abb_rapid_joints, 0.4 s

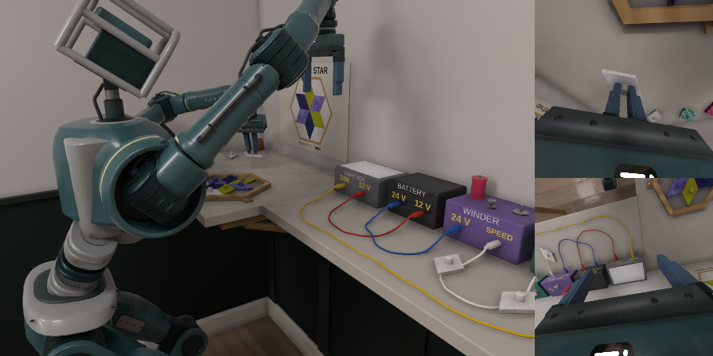R joints 134 11 -103 49 -54 115 -139, 488 -110 298, 0 0 -100, 0 100 0, 110. L joints 107 52 -91 101 -94 101 -88, 494 285 76, 20 19 -96, -70 72 0, 13. Torso joints 244. Base. Camera -94 -894 373, 46 84 -29, 87 -49 -3
T_ROB_R: MoveAbsJ [133.7,11.5,-102.9,49.0,-54.2,115.0,-139.3], vmax, fine, tool0;
T_ROB_R: g_MoveTo 110.0;
T_ROB_L: MoveAbsJ [106.7,51.8,-90.7,101.2,-93.9,100.7,-88.4], vmax, fine, tool0;
T_ROB_L: g_MoveTo 12.5;
Set_torso [244.1];
Set_base [0.0,0.0,0.0];

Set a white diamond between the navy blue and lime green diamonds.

T_ROB_R: MoveAbsJ [133.7,11.7,-102.9,49.4,-54.2,114.9,-139.1], vmax, fine, tool0;
T_ROB_L: MoveAbsJ [108.9,46.8,-91.8,111.8,-88.0,103.9,-63.9], vmax, fine, tool0;
T_ROB_L: g_MoveTo 8.8;
Set_torso [244.9];
Set_base [-0.2,-0.1,0.0];
